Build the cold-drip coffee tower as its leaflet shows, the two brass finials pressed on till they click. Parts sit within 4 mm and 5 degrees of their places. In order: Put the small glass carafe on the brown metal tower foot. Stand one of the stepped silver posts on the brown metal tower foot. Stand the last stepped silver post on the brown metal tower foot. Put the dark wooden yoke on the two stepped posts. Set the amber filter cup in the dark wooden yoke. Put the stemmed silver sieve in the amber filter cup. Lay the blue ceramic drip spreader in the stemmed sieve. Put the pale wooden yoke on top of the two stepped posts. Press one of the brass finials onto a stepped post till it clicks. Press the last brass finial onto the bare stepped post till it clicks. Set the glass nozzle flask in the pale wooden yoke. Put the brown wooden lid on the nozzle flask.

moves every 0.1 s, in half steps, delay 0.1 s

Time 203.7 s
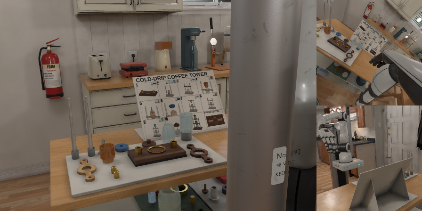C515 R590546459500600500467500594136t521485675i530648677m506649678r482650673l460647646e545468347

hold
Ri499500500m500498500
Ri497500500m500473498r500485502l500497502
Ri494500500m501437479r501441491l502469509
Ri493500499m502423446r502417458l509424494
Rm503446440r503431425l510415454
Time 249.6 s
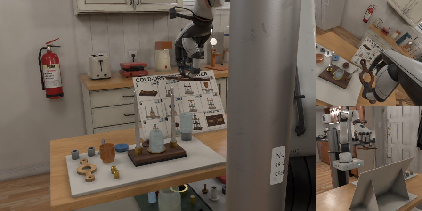C515 R523540502501600501467499594032t522530663i523603665m509564590r485561579l469560572e546470368

R465484498499462501500
R466488500499462501500
R466492500500464503500
R463494497500464503500
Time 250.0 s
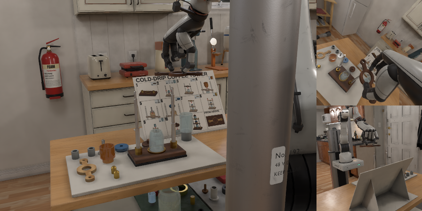C515 R515536502501600501441500581032t522530663i523603665m509564590r485561579l469560572e546472374

R463496497499464501500
R460498500499462501500
R460502500497462503500
R460504497497462503500
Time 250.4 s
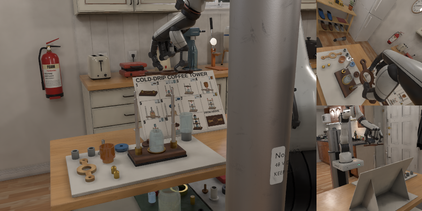C515 R507535502501600501421500561032t522530663i523603665m509564590r485561579l469560572e545474382

R460514497499466501500
R459526496499470501500
R469536497499478501500
R480542497499486501500
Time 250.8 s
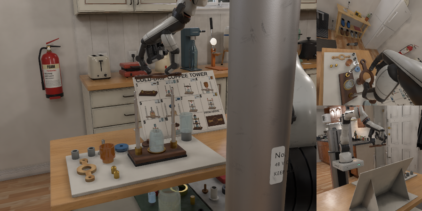C515 R498538501500600500408500538032t522530663i523603665m509564590r485561579l469560572e543478391

R492534497
R497522497
R501508499
hold
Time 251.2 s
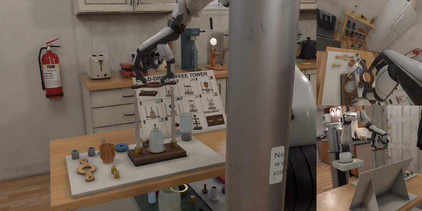C515 R494546501500600500405500532032t522530663i523603665m509564590r485561579l469560572e542480393

hold
hold
R501504499
R501512499501500501500
R501514499
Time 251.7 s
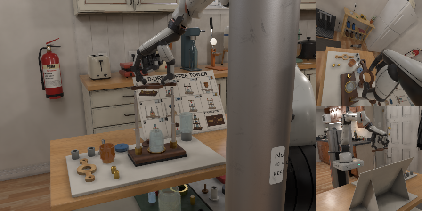C515 R495547501499600500405499532032t522530663i523603665m509564590r485561579l469560572e542480393

R500512497
R501518499
R503526497
R503530497
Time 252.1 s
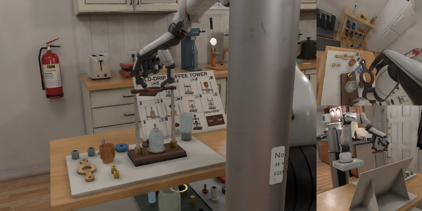C515 R494550501499600500405499532032t522530663i523603665m509564590r485561579l469560572e542480393

R501528499
R501536499
R501546499
R500560497
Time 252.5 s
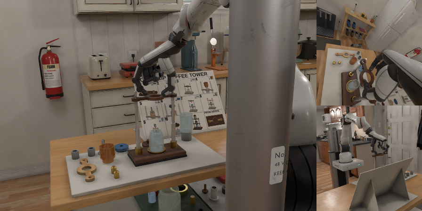C515 R495558501499600500405499532032t522530663i523603665m509564590r485561579l469560572e542480394

R499572499
R499576499
R501568499
R503548497
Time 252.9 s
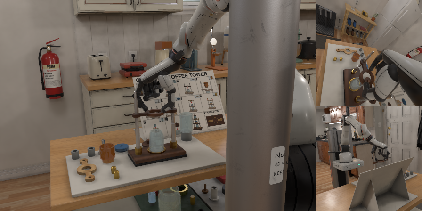C515 R494573502499600500405499532032t522530663i523603665m509564590r485561579l469560572e541482397

R503532497
R501518499
R501510499
hold
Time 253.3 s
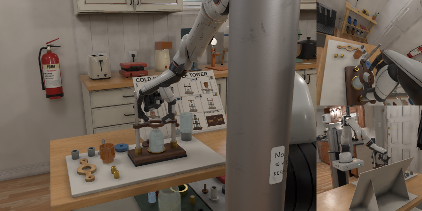C515 R495582501499600500405499532032t522530663i523603665m509564590r485561579l469560572e541483399

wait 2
Rt501515496i502485495m500500499
Rt501511500i501491502m499500500
R501500499t501497510i499510512m500499504r500499502
Rt493474515i497533514m500499508r501496504l501499502
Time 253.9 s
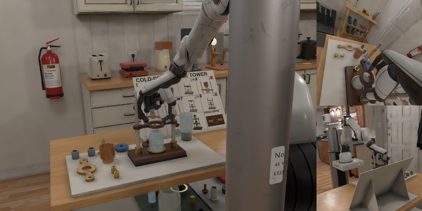C515 R495582501499600500405499532031t522531663i522603665m509564589r485561579l469560572e541483399

Rt499458511i498543507m500500508r501497509l502497507
Rt500465503i501529500m500500509r500499507l501497509
Rt503478498i502511498m500500508r500499505l500498505
Rt501490498i501505499m500499507r500500503l500499502
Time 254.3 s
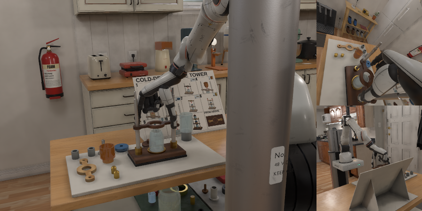C515 R495583502499600500405499532088t520494677i520643677m509563599r486558587l470557579e541483399

Rm500499503r500500503l500500502
Rr500500503
Rr500500503l501500503
R501496499t500502501i500497501r500500503
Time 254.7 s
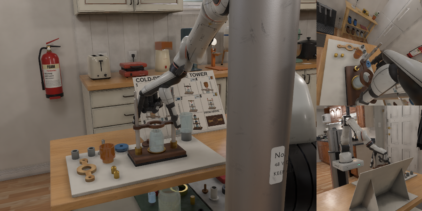C515 R495582502499600500405499532099t521485675i521647677m509562605r486557591l469556582e541483399

R501486499t500508501i500492501
R500472497500502500500t500512501i500488501
R500452497500506500500t500513501i500490500
R499436496501512499500i500493499
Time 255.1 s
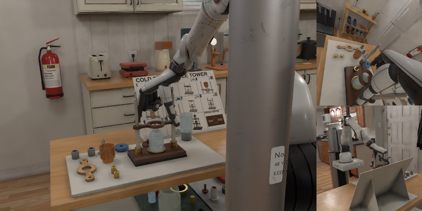C515 R495580501499600500406499533088t521491676i521638679m509562605r486557594l470556584e541483398

R493426493501522499500i500492499
R484424490500530500500i500489500
R473428493500534500500t500502498i500489500
R463440494499534499500t500508499i500495500
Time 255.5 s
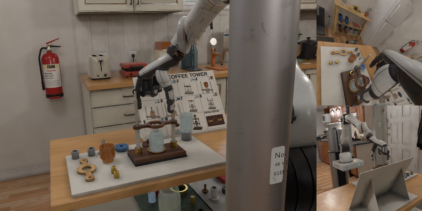C515 R493565501499600501412499547072t522501677i521625678m509562605r486557594l470556584e541478389

R448462493499536499500t500511500i500496500
R436482490501534499500t500511500i500497500
R425506487501534499500t500503500i500495500r500500499
R417524484501534499500t500514500i501482499m500500497r500500497l500500498
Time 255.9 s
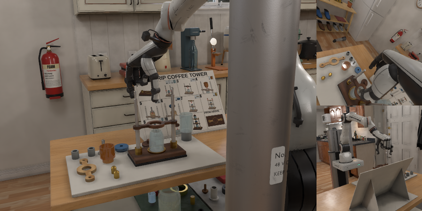C515 R482556499500600499428500569058t522511677i521618678m509562605r486557594l470556584e538475382

R412546483503524500500t500502500i499500500m499500500r499500500l500499500
R412560480503512500500t500502500i500505500m500500501r500500501l500500501
R422574481m500500502
R429582483t500499500i500503500
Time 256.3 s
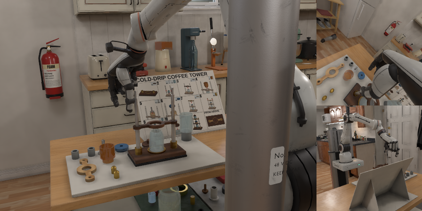C515 R464565496500600500442501581049t522517677i521614678m509562605r486557593l470555584e532476382

R446586486
R465582490
R482572493
R494558494
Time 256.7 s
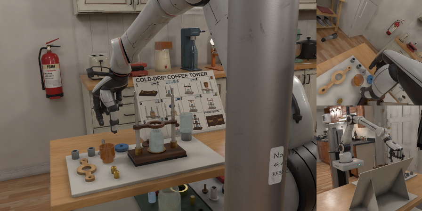C515 R451582494501600500442501581052t522516677i521617678m509562605r486557594l470556585e525480388

R501540496
R503524497
hold
R501502499
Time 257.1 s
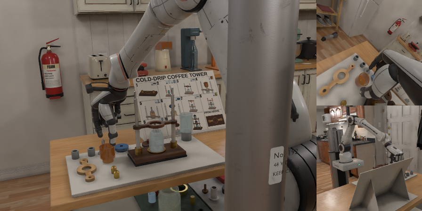C515 R450592493500600500442500581052t522516677i521617678m509562605r486557594l470556585e523482390

hold
hold
R504512499t500503500i500498500
R504526499t500506500i500495500
R503538500
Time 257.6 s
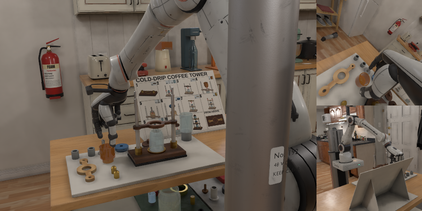C515 R450593493500600500442500581051t522517677i521617678m509562605r486557594l470556585e522482391

R501538501t500504500i500495500
R503530500t500504500i500495500
R504518499i500495500
R503508500t500504500i500495500
